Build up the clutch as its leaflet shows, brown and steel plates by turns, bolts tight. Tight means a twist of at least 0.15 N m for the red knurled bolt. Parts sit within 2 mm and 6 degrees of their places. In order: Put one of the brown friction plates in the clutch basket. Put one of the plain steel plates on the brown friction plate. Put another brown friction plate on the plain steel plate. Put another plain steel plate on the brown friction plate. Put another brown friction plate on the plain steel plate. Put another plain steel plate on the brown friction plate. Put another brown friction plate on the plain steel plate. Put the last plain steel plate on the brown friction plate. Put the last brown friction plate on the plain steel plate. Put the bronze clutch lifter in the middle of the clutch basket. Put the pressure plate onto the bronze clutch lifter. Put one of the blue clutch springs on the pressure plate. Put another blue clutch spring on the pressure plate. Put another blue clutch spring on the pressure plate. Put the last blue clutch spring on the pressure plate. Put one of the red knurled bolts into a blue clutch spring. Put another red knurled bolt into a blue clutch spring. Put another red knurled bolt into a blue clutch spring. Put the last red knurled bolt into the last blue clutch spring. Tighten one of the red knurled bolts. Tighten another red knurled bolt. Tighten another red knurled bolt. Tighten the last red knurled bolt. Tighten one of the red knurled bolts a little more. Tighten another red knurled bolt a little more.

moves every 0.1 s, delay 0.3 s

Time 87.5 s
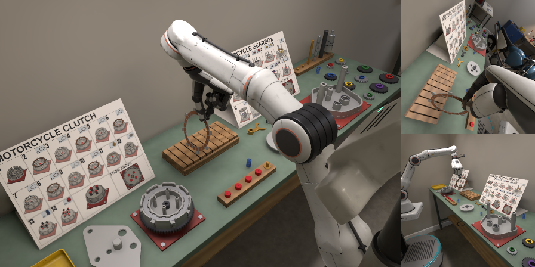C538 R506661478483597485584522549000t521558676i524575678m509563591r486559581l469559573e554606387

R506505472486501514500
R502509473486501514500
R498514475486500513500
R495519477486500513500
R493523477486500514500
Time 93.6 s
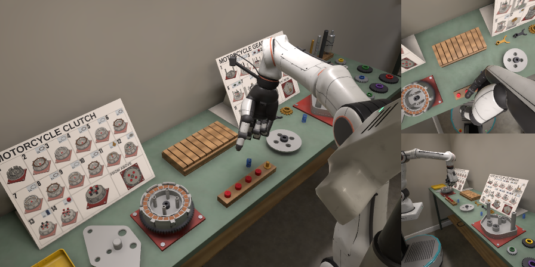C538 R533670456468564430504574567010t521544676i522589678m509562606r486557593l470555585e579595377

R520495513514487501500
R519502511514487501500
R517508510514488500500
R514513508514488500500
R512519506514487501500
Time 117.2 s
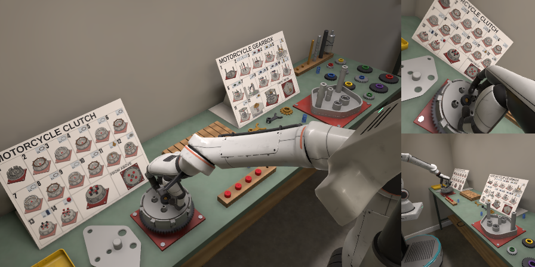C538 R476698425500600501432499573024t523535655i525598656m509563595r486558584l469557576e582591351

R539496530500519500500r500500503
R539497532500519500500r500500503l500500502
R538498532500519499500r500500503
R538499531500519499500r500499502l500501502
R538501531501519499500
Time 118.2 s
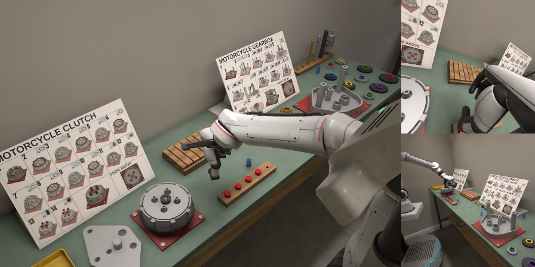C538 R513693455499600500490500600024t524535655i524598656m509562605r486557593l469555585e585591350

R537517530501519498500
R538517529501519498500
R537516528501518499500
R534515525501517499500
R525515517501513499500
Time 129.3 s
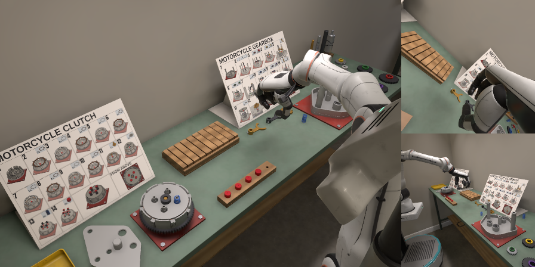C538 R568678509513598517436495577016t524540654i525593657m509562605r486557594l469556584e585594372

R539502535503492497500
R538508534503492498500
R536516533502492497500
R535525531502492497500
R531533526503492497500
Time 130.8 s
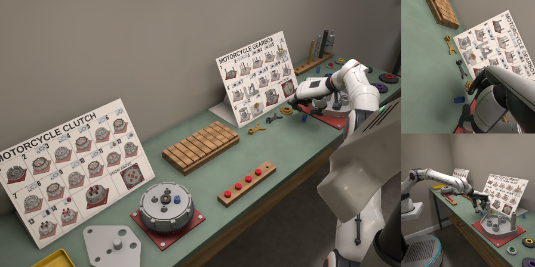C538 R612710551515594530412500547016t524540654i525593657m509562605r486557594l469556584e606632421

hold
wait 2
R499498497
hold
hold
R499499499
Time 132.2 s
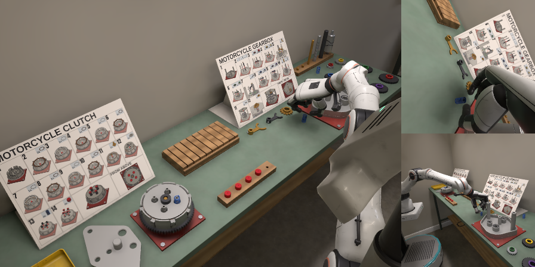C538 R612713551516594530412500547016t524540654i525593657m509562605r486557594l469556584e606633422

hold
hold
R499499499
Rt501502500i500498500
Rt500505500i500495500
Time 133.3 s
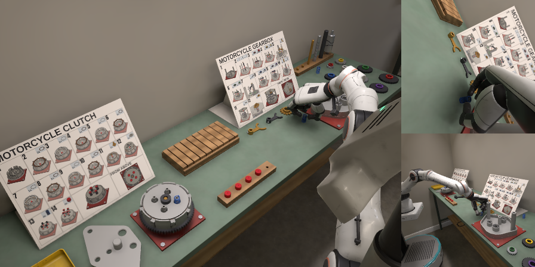C538 R612716551516594530412500547008t524546654i525586657m509562605r486557594l469556584e606633422

Rt500499500i500499500
R500499499t501501498i501497498m500500499r500500499
Rt501505497i501495496m500500496r500500496l501500497
Rt501508497i501493496m500499495l501501496
R499498498m500500495r500500496
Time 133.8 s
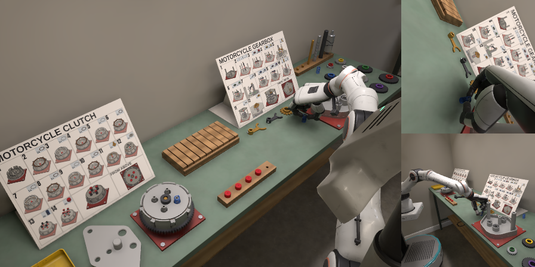C538 R612716551516594530412500547005t525547655i526582657m509562605r486557594l469556584e606633422

R493492494i501493498m500500495r500500496l501501496
R486485489500499500500m500500496r500500496
R475481479500498500500i501493497m500500496r500501496l501501497
R468481469500497500500m500500496r500501496l500501497
R464480465499497500500m500500496r500501496l500501497
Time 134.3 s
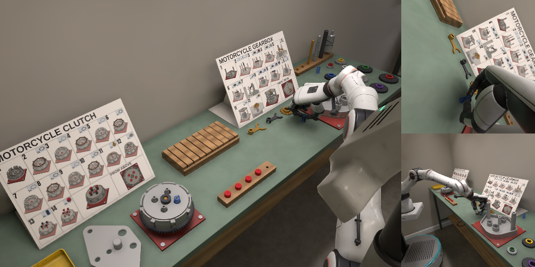C538 R609713549515594530412499547002t525548654i526581657m509562597r486557587l470557578e604629420

R465479466499497500500m500500496r500501496l500501497
R464482467499497500500
R463483467499497501500m500502498r499502498l500501498
R463482466499497501500
R463479466499497501500
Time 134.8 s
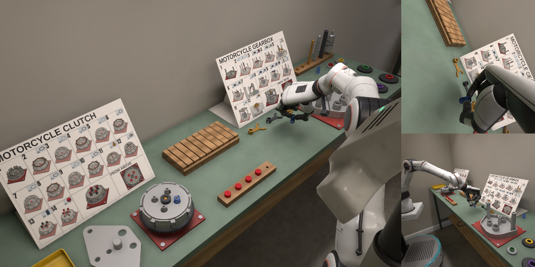C538 R590703532514594532409499542002t525548654i526581657m509562591r486558581l470559574e595610404

R462478466499496501500m500501499r500502499
R461478467
R461478467498497501500
R461479466498496501500
R462482467499496501500
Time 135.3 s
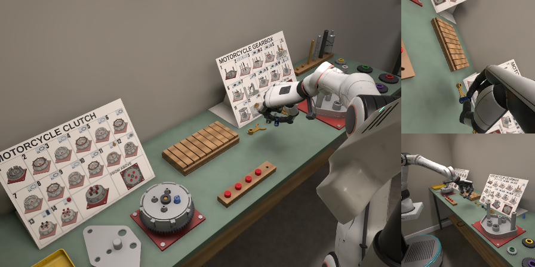C538 R572694515512594533407498537003t525548654i526581657m509564589r486561580l469560572e589601390

R462484467499497501500
R461486466499497501500
R460488465499497501500
R459491464499497501500
R457494463500497501500
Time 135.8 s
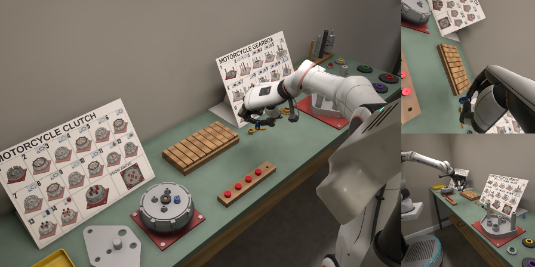C538 R550684498509594533405498532003t525548654i526581657m509564589r486561580l469560572e584594373

R457499464500496501500
R458502466499496501500
R459503465499497501500
R461502464500497501500
R461503463500496501500
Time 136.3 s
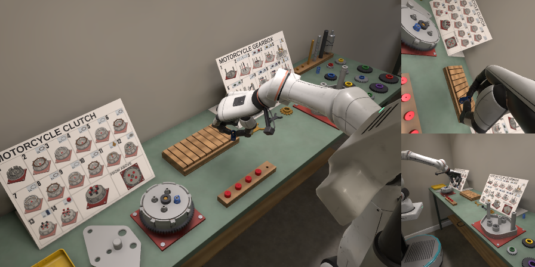C538 R524682477507594533404498526003t525548654i526581657m509564589r486561580l469560572e583591356

R460505464
R459505465499497502500
R459504464499496502500
R461502463500496501500
R462502463500497501500
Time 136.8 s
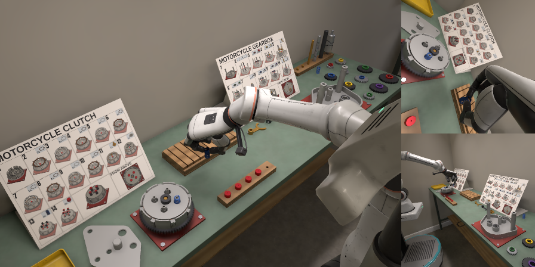C538 R502685457505594534402497521003t525548654i526581657m509564589r486561580l469560572e585591350

R463502465500497502500
R466503469499497502500
R473506476499497502500
R481509484
R492508492
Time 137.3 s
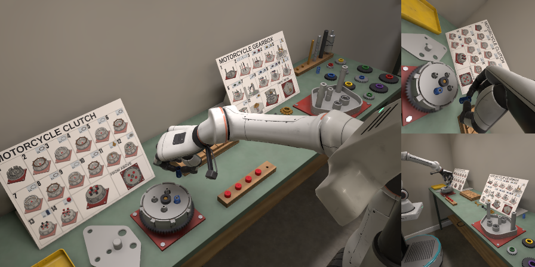C538 R481686439502594534401497516003t525548654i526581657m509564589r486561580l469560572e585591350

R499505497
hold
hold
R501499500
R501500500500499500500
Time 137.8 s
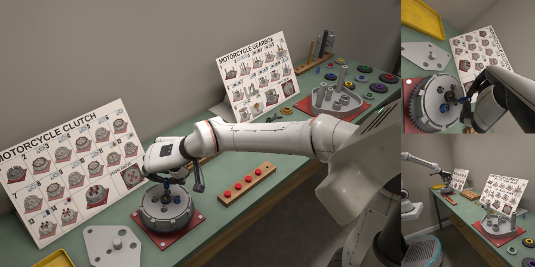C538 R475690434501594534401496514003t525548654i526581657m509564589r486561580l469560572e583591351

hold
R501499500
R501500500
R502507500
R502517500
R501520500
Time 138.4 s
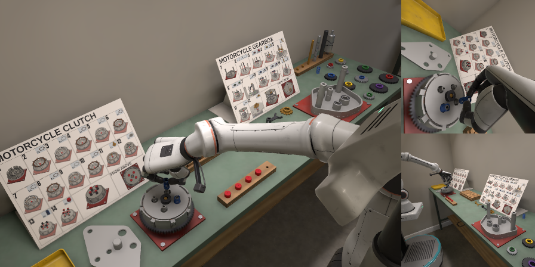C538 R475690434501594534401496514003t525548654i526581657m509564589r486561580l469560572e583591351

R500516500
R501509499501500500500
R501504499
hold
hold
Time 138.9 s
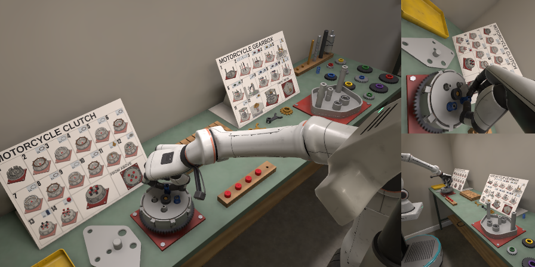C538 R475698434501594534401496514003t525548654i526581657m509564589r486561580l469560572e580591353

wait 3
R503499500
hold
R502500500
hold
hold
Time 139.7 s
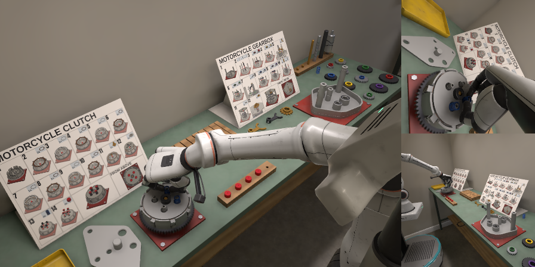C538 R476699434501594534401496514003t525548654i526581657m509564589r486561580l469560572e580591353

R501500500t500505498i501494497
Rt500502499i501498499
Rt500499500i500501500
Rt500499500i500501500
R501498500t500498500i499501500
R501497500t500498500i499502500
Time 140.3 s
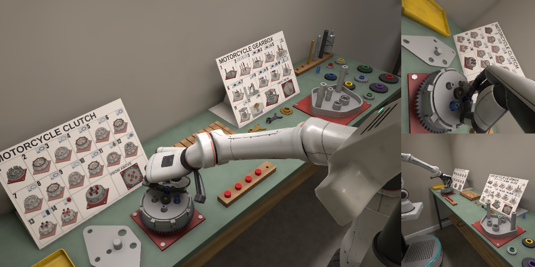C538 R476699434501594534401496514005t525548654i526582657m509564589r486561580l469560572e580591354

R501493500t500495500i499506499m500499502r500499501l500499501
R501488500t500493500i499509499m500499507r500496504l500498505
R501481500t500496500m500497511r500496506l500498504
R501477500m500498511r500498508l501498507
R501480500m500499508l500500505
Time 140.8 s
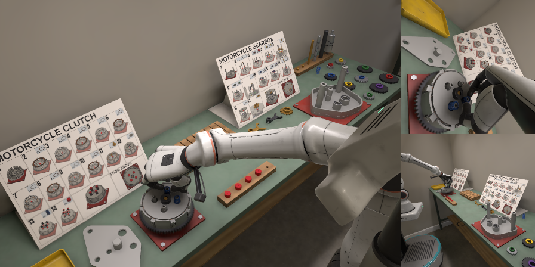C538 R476697434501594534401496514013t525542654i525589656m509563592r486559581l469558574e581591353

R502488500r500499504l500501504
R501495500m499501502r500500503l501500502
Rr500500503l501500502
Rm500500501r500500503l501499501
Rm500500501r500500502l500499501
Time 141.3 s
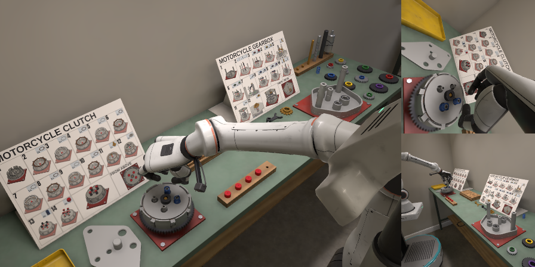C538 R476689434501594534401496514016t524540654i524593656m509561604r486556590l469557581e583591351

Rl500499501
B502496500
Rl501499501 B506490500
B510482500
B514475501
B517469501
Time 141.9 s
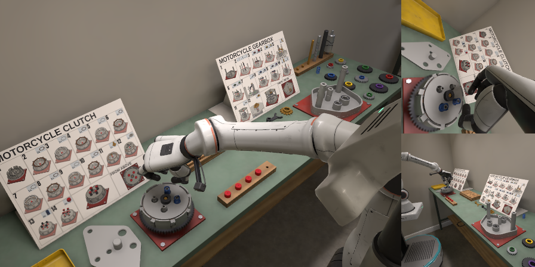C538 R476689435501594534401496514016t525540654i524593656m509562605r486557593l469556584e585591352

B521462501
B524456501
B527451501
B529447501
B531444501
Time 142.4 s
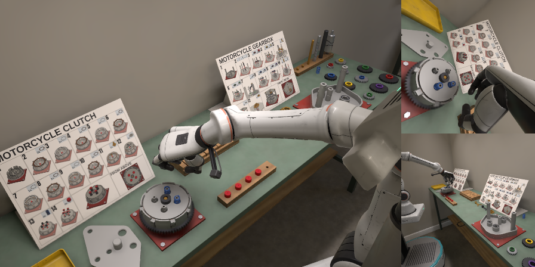C538 R489689449501594535401496513016t525540654i524593656m509562605r486557594l470555584e599591367

B533441501
B534440501
B534439501
B534439502
B533440502
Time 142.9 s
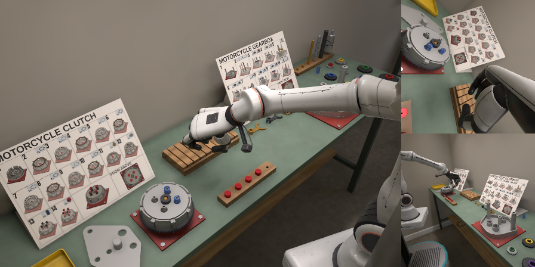C538 R511689474501594534401496513016t525540654i524593656m509562605r486557594l470555584e622591394

B533441501
B531444501
B529447501
B527452501
B524457501
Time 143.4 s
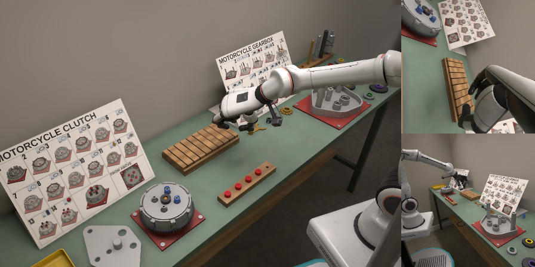C538 R536689502500594534401496512016t525540654i524593656m509562605r486557594l470555584e647591422

B521462501
B517469500
B513476500
B509483501
B505490501
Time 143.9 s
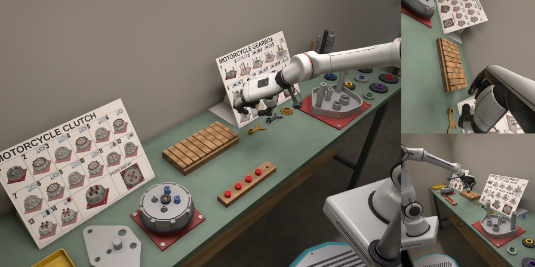C538 R553689522500594534401496512016t525540654i524593656m509562605r486557594l470555584e663591441

hold
hold
R508498509499502500500
R517497521498504501500
R525495532497506502500
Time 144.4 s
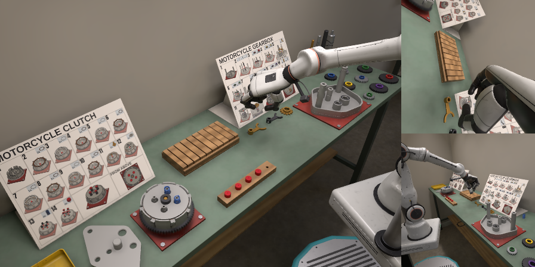C538 R558689527500594534401496512016t525540654i524593656m509562605r486557594l470555584e667591445

R530493539497507501500
R533494542497508501500
R534496542497508501500
R536496543497508501500
R537494544497509501500
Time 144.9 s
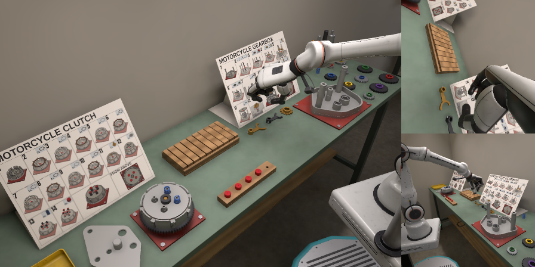C538 R569687541501596530402494521016t525540654i524593656m509562605r486557594l470555584e666591447

R537494544497509501500
R535495541497508500500
R534495541497508500500
R532495541497509500500
R533496541497509501500
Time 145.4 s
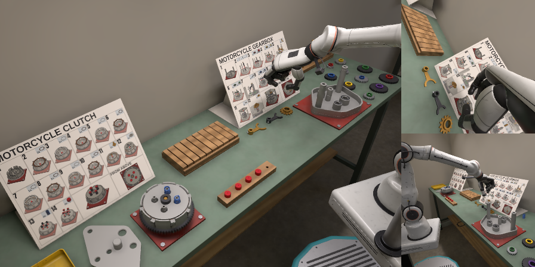C538 R586685562502597523407493535016t525540654i524593656m509562605r486557594l470555584e664591453

R534498541497509501500
R534501542497508501500
R534503543498508501500
R534504545498508501500
R533504545497509501500
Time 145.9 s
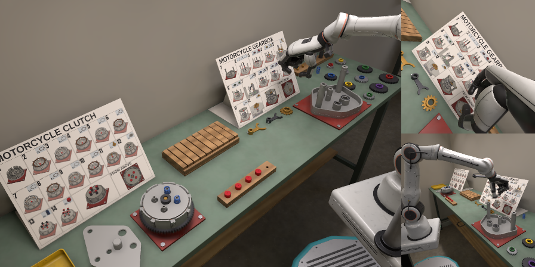C538 R605683584503599515413495550016t525540654i524593656m509562605r486557594l470555584e662594466

R529510545497510501500
R522518543497510501500
R507527539497510501500
R493533534497510501500
R483536528498508501500
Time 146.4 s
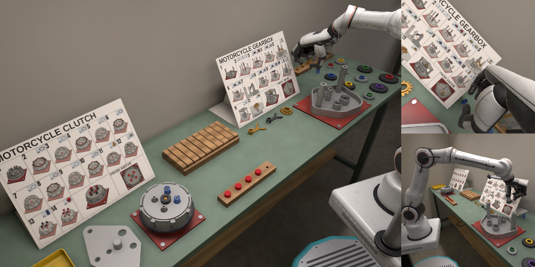C538 R623687611502600506424497565016t525540654i524593656m509562605r486557594l470555584e664604490

R480535523499507501500
R485528513
R491520505502502500500
R495510500
R497504498
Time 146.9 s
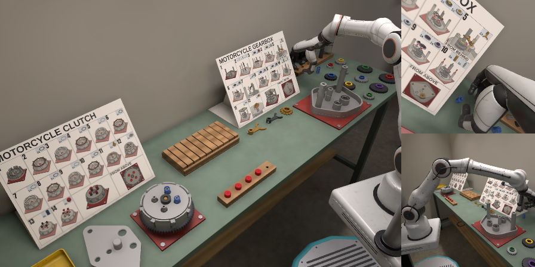C538 R619706627500600498435502576016t525541654i524593656m509562605r486557594l470555584e659618507

hold
hold
hold
hold
R499508500
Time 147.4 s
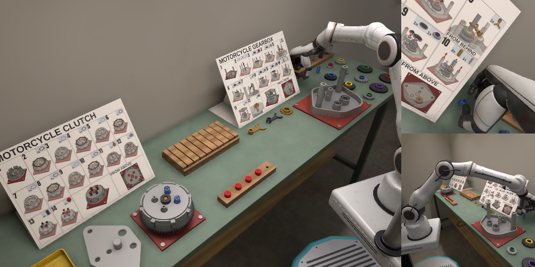C538 R617710627500600500435500576016t525541654i524593656m509562605r486557594l470555584e659618507

R499516500500501500500
R500516500
R500508500500500501500
hold
R501500499
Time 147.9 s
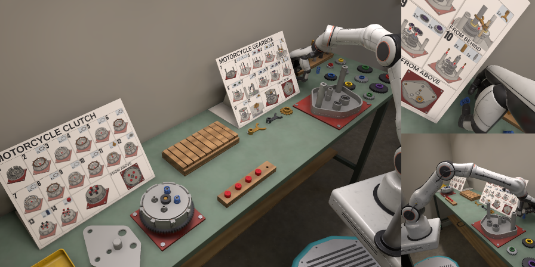C538 R617716628500600500436500577016t525541654i524593656m509562605r486557594l470555584e658619508

hold
hold
Rt500502500i500497500
Rt500505500i501495500
hold
Ri501495500
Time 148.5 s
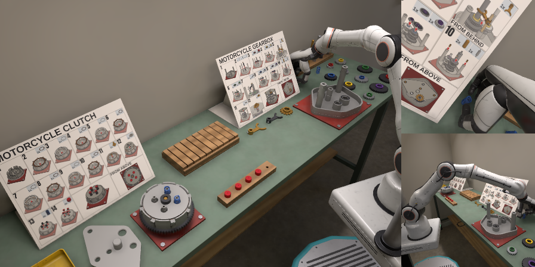C538 R617716628499600500436500577015t525541654i524593656m509562605r486557594l470555584e658620508

Ri500495500
Rt500501500i500495500
Rt500503500i500495500
Rt500503500i501495500
Rt500504500i501495500
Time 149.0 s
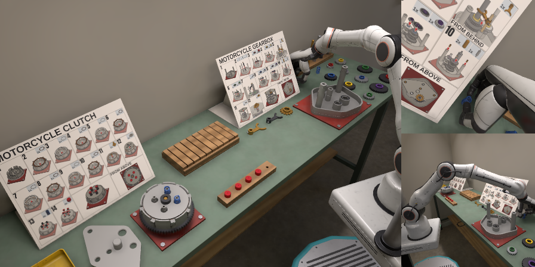C538 R617716628499600500436500577006t525546654i525585657m509562605r486557594l470555584e658620508

Rt500500499i500498499
Rt500503498i500496497m500500497r500501497l500501498
Rt501506497i501494496m500500495r500500496l501500496
R500497499t501507498r500500496l501501496
R502488495t501508497i501493497m500500495r500500496l501501496
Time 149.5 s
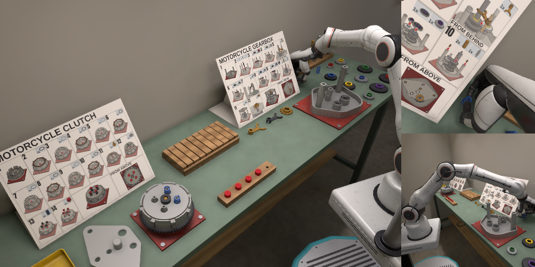C538 R617716628499600500436500577004t524547654i526581657m509562604r486557593l470556584e658620508

R505477490500499500500t501507498m500500496r500500496l501501496
R510466482500497500500m500500496r499501496l500501497
R513459476500496500500m500500496r499501496l500501497
R515455473500496500500m500500496r500501496l500501497
R514456471499496500500m500500496r500501496l500501497
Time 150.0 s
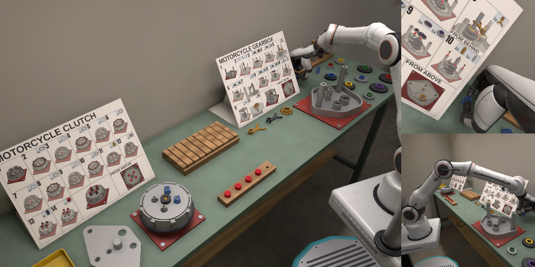C538 R619708624499600500434499575002t525548654i526581656m509562597r486557586l470557577e660615503

R507460467499495500500m500501496l500501497
R497463462499495500500r499502498
R484471459498495500500m500502498l500501499
R474479458498495500500
R467488458498495500500r500502499
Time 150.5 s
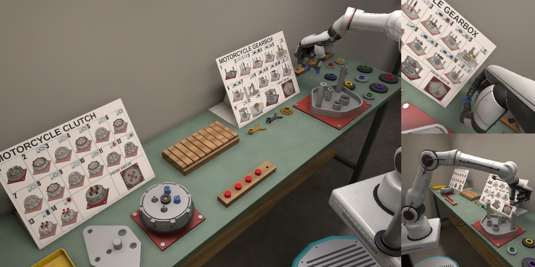C538 R623686607499600502429498570003t525548654i526581656m509563590r486559580l469559573e664601485

R463492458499495500500
R462494459499496500500
R462494459499496500500
R465496459499496501500
R468500460499496501500
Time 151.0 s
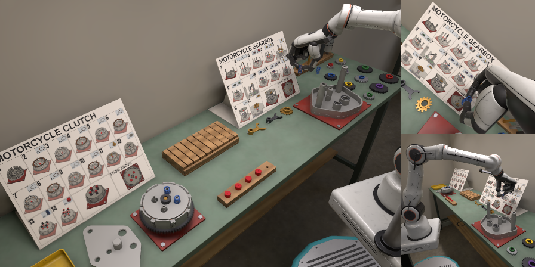C538 R605679585499600501423498564003t525548654i526581656m509564589r486561579l469560572e662595469

R468501460499495501500
R468501459499495501500
R468501456499496501500
R467502455500496501500
R467502456500496501500
